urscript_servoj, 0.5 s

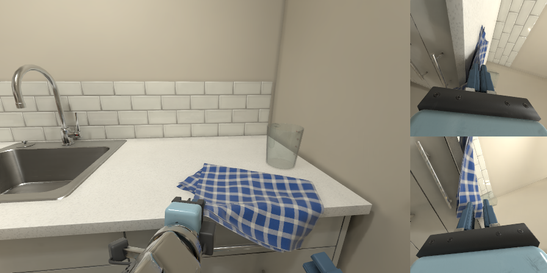R joints -18 42 54 124 -39 -45 89, 203 312 885, -15 95 28, 14 -26 96, 23. L joints 6 -84 21 129 -65 88 -45, -9 399 955, 25 93 -27, 7 26 96, 6. Torso joints 252. Camera -21 94 1202, 9 95 -29, 100 -9 0
servoj([-0.3160, 0.7294, 0.9418, 2.1645, -0.6862, -0.7867, 1.5600]) # right
rq_move(193) # right
servoj([0.1134, -1.4596, 0.3608, 2.2584, -1.1391, 1.5312, -0.7937]) # left
rq_move(238) # left
set_torso([0.252])

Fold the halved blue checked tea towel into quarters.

servoj([-0.2427, 0.7700, 1.1596, 2.1226, -0.9374, -0.5092, 1.9477]) # right
servoj([0.1140, -1.4588, 0.3611, 2.2572, -1.1381, 1.5320, -0.7939]) # left
rq_move(247) # left
